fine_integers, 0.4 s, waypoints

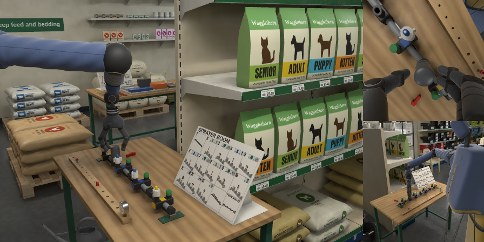R 561 -586 974, 0 0 -100, -9 100 1, 64, tips 0 -44 176, 15 42 178, -15 42 178. Base. Camera -947 -1317 1584, 93 23 -28, 24 -97 -1
56116,-58600,97366,1488,-31347,-77,6371,0,-4377,17620,1517,4247,17780,-1517,4241,17793,0,0,0

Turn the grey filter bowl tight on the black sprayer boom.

56287,-58593,97340,13411,-28439,-77,6426,0,-4407,17623,1517,4301,17781,-1517,4276,17798,-9,-4,-10
